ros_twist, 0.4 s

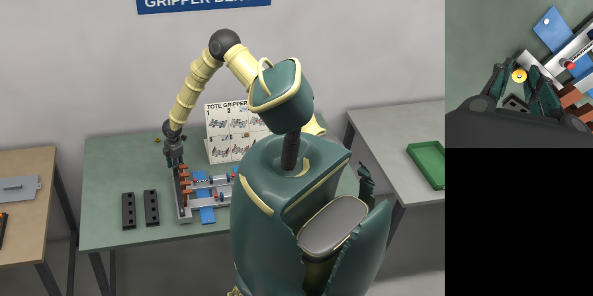R 730 -105 96, 1 -1 -100, -99 13 -1, 33. Base. Camera -454 759 1568, 52 -51 -68, -69 -72 2

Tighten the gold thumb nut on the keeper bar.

twist: {linear: {x: 0.000, y: 0.000, z: -0.002}, angular: {x: 0.00, y: 0.01, z: 1.69}}
gripper: {position: 0.033}
cmd_vel: {linear: {x: 0.000, y: 0.000}, angular: {z: 0.000}}
